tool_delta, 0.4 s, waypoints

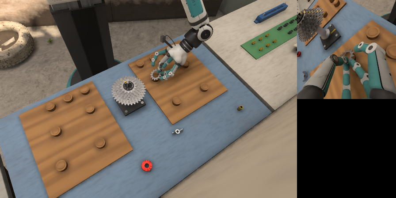R 89 714 536, -64 70 -33, 62 72 32, 3, tips 0 -6 144, 43 -14 146, 7 9 148, -7 8 147, -43 -14 146. Base. Camera 770, 4 88 47, 100 -5 0

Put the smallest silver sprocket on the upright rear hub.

R500479489508500503497t500503498i500500500m499497499r502496498l500500500 B500500500
